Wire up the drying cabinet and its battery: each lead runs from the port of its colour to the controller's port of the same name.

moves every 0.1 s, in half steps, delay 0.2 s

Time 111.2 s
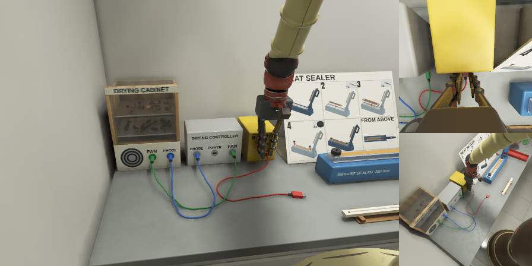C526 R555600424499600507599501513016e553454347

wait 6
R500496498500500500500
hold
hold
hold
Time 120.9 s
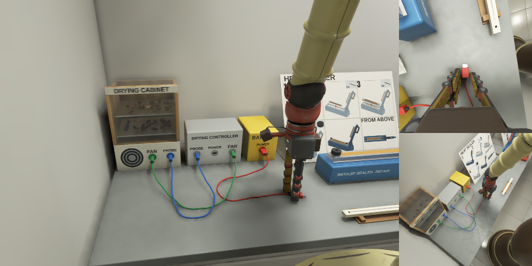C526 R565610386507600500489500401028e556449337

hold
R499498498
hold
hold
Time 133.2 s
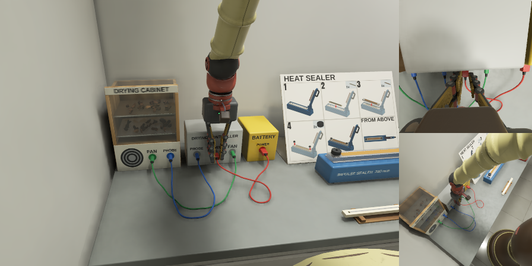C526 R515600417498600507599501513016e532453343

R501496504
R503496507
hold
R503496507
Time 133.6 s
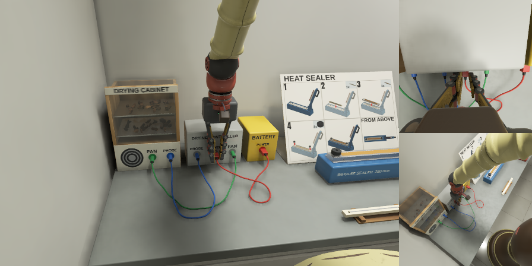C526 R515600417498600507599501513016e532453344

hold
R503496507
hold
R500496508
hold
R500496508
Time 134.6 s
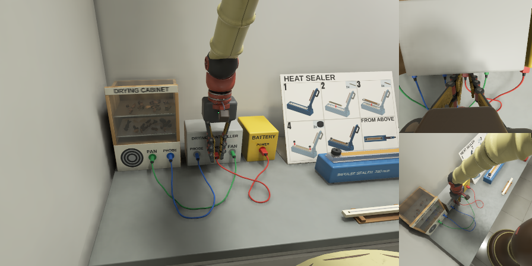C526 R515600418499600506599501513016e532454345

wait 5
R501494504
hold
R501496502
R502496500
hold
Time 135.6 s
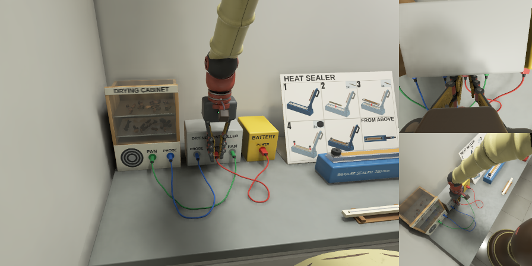C526 R515600419498600506599501513016e532454345

R502494499
R503496497
R503496495
hold
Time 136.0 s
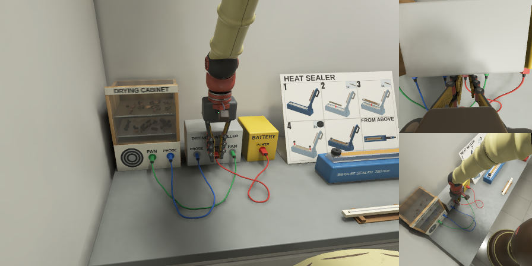C526 R515600419498600507599501513016e532453344

hold
hold
hold
hold
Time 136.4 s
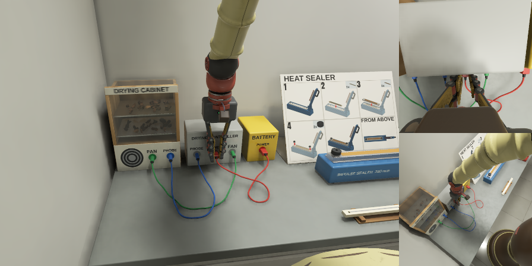C526 R515600419498600508599501513016e532453344

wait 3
R504496493
hold
hold
R502496499500500500500
hold
hold
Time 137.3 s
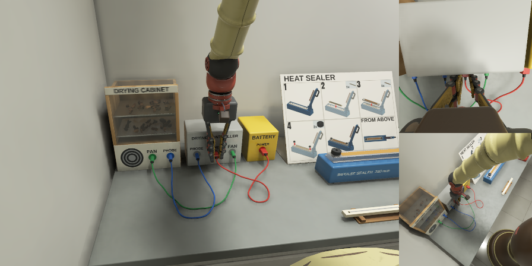C526 R515600419498600508599501513016e532453344

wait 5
R502498499500500500515
R502498499500500500511
hold
hold
hold
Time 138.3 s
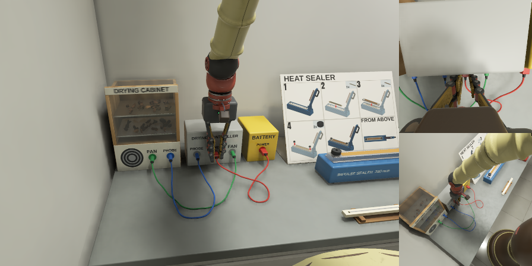C526 R515600419498600508599501513016e532453344

hold
hold
hold
hold
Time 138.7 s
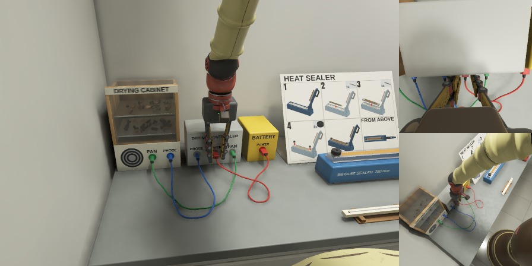C526 R515600419498600508599501513028e532453344

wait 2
R502494499
R502484492
R503472486
R505462481
R505456479502500500540
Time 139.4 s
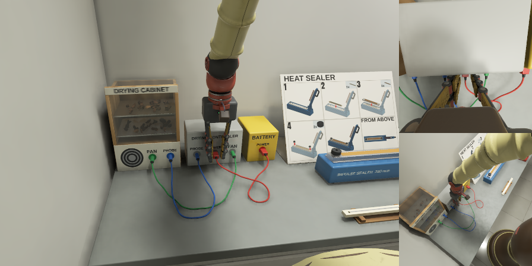C526 R515599418498600508599501513028e532453343

R504452476502500500540
R503450472502500500540
R503450468502498499540
R504450464504498499540
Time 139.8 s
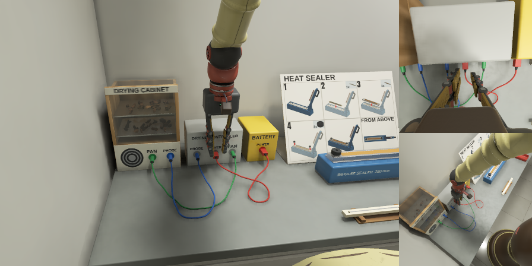C526 R516591414498600509599501513028e533446338

R505448460504500501540
R506446456504500501540
R507450454502500500540
R505454454502498500540
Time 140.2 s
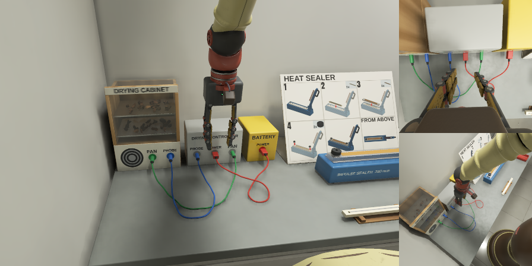C526 R516582408498599512599500514052e535437328

R505458452502500500540
R503458451504500501540
R503464451502500500540
R502468455502498500535
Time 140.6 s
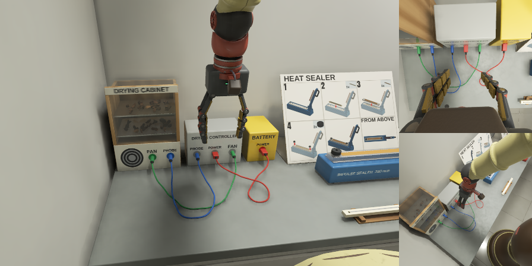C526 R517572398498599515599500514088e537429316

R502476464
R503480470502500500500
R502488482
hold
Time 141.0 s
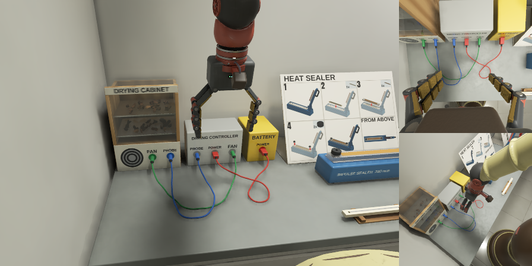C526 R517566389497598517599500515123e538424306

hold
hold
hold
hold
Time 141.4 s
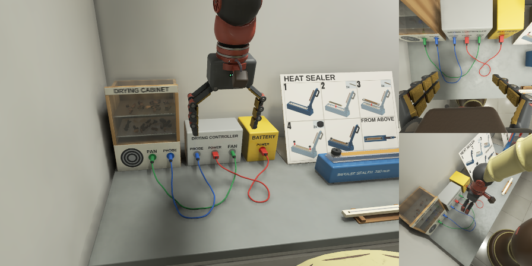C526 R517565387497598518599500515132e539423304

hold
hold
hold
hold
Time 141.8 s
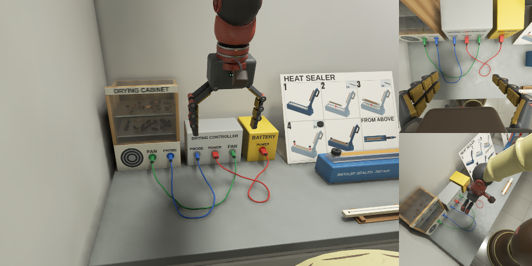C526 R517565387497598517599500514132e539423304

hold
hold
hold
hold
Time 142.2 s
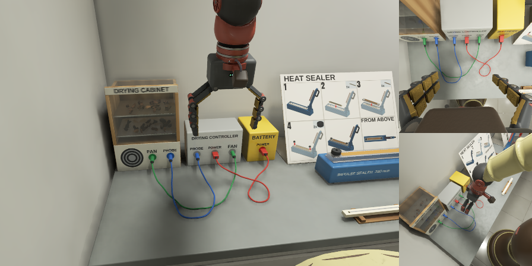C526 R517565387497598517599500514132e539423304

hold
hold
hold
hold
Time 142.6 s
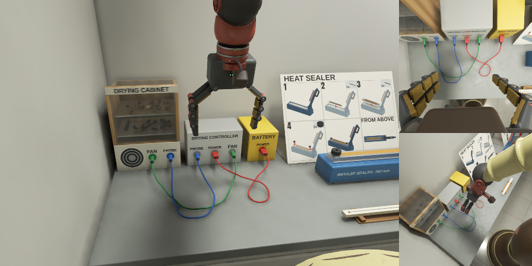C526 R517565387497598517599500514132e539423304

done
